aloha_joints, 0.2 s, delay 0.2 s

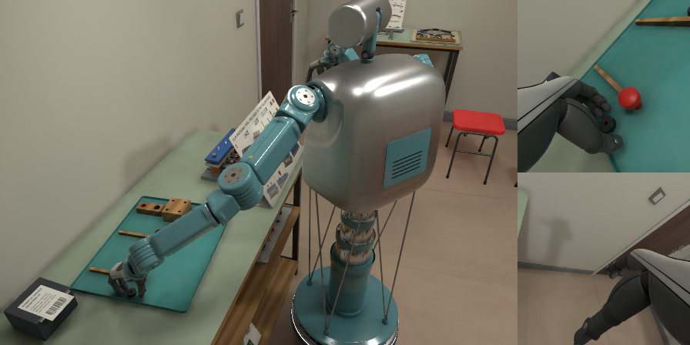R joints 48 18 -23 116 20 -113 30, 515 -181 242, 0 0 -100, 100 0 0, 96, tips 15 -12 123, 21 106 124, 4 106 125. L joints 129 126 -131 37 125 -44 -63, 36 811 19, 0 0 -100, -77 -63 0, 42, tips 16 -17 125, 24 -75 126, 6 -74 126. Torso joints 345. Base. Camera -771 836 898, 72 -40 -57, -50 -86 -3
[2.249, 2.190, -2.294, 0.649, 2.176, -0.765, -1.097, 0.44, 0.016, -0.017, 0.125, 0.024, -0.075, 0.126, 0.006, -0.074, 0.126, 0.841, 0.309, -0.394, 2.018, 0.351, -1.964, 0.525, 1.00, 0.015, -0.012, 0.123, 0.021, 0.106, 0.124, 0.004, 0.106, 0.125, 0.345, 0.000, 0.000, 0.000]

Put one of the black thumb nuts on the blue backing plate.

[2.266, 2.190, -2.293, 0.637, 2.159, -0.770, -1.099, 0.38, 0.016, -0.020, 0.125, 0.024, -0.072, 0.125, 0.006, -0.071, 0.125, 0.838, 0.309, -0.395, 2.018, 0.350, -1.961, 0.525, 1.00, 0.015, -0.012, 0.123, 0.021, 0.106, 0.124, 0.004, 0.106, 0.125, 0.346, 0.000, 0.000, 0.000]
